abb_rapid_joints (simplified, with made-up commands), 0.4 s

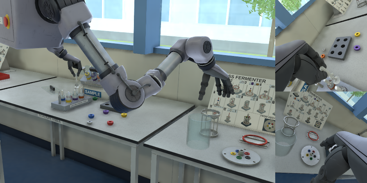R joints 18 29 105 24 -85 11, 551 -419 1104, 0 0 -100, 100 -9 0, 96, tips 15 -12 123, 26 105 124, 5 106 125, -16 106 122, -40 102 103. L joints -11 66 91 89 -40 -32, 453 551 1014, 10 -7 -99, -93 35 -12, 2, tips 15 -36 124, 21 -57 127, 5 -49 123, -12 -43 56, -28 -40 51. Torso joints 609. Base. Camera -370 -1117 1425, 60 76 -27, 79 -61 3
T_ROB_R: MoveAbsJ [18.3,28.6,104.8,24.2,-85.0,11.4], v10, fine, tool0;
T_ROB_R: g_MoveTo 96.0;
T_ROB_R: Set_thumb [15.0,-12.1,123.1];
T_ROB_R: Set_index [25.9,105.5,124.4];
T_ROB_R: Set_middle [5.0,106.3,125.3];
T_ROB_R: Set_ring [-16.1,106.2,121.7];
T_ROB_R: Set_little [-39.7,102.1,103.2];
T_ROB_L: MoveAbsJ [-10.9,65.7,91.3,88.7,-40.2,-31.6], v10, fine, tool0;
T_ROB_L: g_MoveTo 1.6;
T_ROB_L: Set_thumb [14.6,-36.3,124.3];
T_ROB_L: Set_index [21.2,-56.7,126.6];
T_ROB_L: Set_middle [5.0,-49.3,122.7];
T_ROB_L: Set_ring [-11.8,-43.1,55.6];
T_ROB_L: Set_little [-27.7,-39.9,51.1];
Set_torso [608.9];
Set_base [0.0,0.0,0.0];

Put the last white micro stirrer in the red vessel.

T_ROB_R: MoveAbsJ [18.4,28.5,104.8,24.1,-85.0,11.3], v10, fine, tool0;
T_ROB_R: Set_thumb [15.0,-11.9,123.1];
T_ROB_R: Set_index [25.9,105.4,124.4];
T_ROB_R: Set_middle [5.0,106.2,125.3];
T_ROB_R: Set_ring [-16.1,106.2,121.8];
T_ROB_R: Set_little [-39.7,102.0,103.2];
T_ROB_L: MoveAbsJ [-8.4,64.4,77.3,97.9,-40.5,-44.2], v200, fine, tool0;
T_ROB_L: g_MoveTo 0.0;
T_ROB_L: Set_thumb [19.6,-48.3,120.3];
T_ROB_L: Set_index [20.3,-44.1,121.8];
T_ROB_L: Set_middle [5.0,-50.3,122.7];
T_ROB_L: Set_ring [-11.7,-43.2,55.5];
T_ROB_L: Set_little [-27.5,-40.0,51.0];
Set_base [0.2,0.3,0.0];
